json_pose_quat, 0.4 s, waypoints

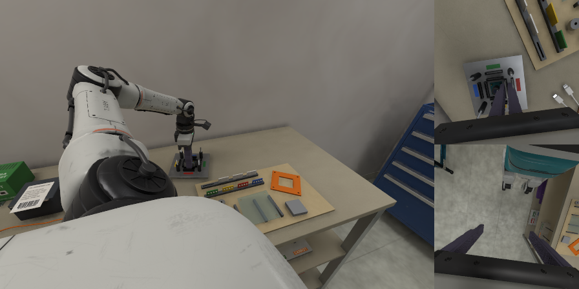R 371 -104 1205, 0 0 -100, 0 100 0, 128. L 202 711 887, 0 0 -100, -35 -94 0, 8. Base. Head 70 33. Camera 101 84 1393, 29 79 -54, 94 -34 0
{"right": {"position": [0.371, -0.104, 1.205], "rotation": [0.000, 0.000, 1.000, 0.001], "gripper": 0.128}, "left": {"position": [0.202, 0.711, 0.887], "rotation": [0.000, 0.984, -0.178, 0.000], "gripper": 0.008}, "base": [0.000, 0.000, 0.000], "head": [1.220, 0.574]}

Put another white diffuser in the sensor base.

{"left": {"position": [0.202, 0.711, 0.893], "rotation": [0.001, 0.984, -0.178, 0.000], "gripper": 0.009}, "head": [1.219, 0.575]}
